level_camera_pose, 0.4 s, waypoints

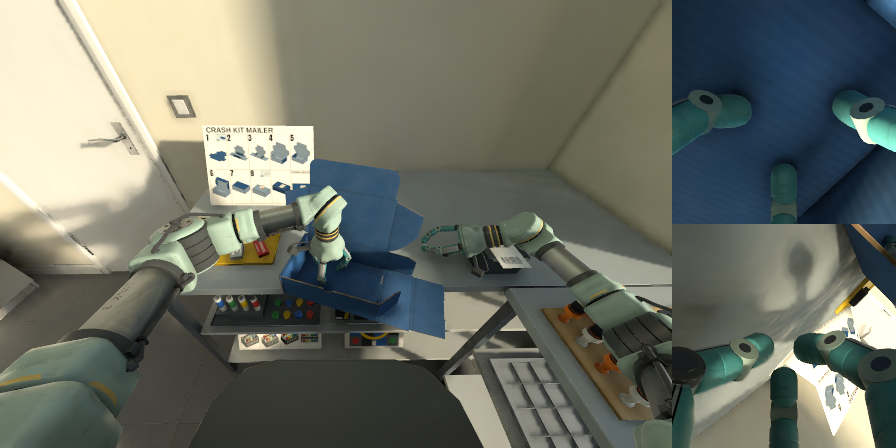R 276 508 463, -82 51 26, -53 -85 0, 15, tips 0 -16 147, 13 8 147, -13 8 146. L -25 545 402, -1 100 1, -72 -2 70, 55, tips 0 41 146, 29 -14 144, -28 -16 144. Base. Head 0 42. Camera 1411, 0 67 74, 100 0 0
R569627366418551526447415500015t500500500i500500500m500500500 L494636350499600501428498570055t500500500i500500500m500500500 B500500500 E500500

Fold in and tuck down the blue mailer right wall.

R552629361418550527445418486015 L494640350500600500429500570065t500499501i505494503m494497502
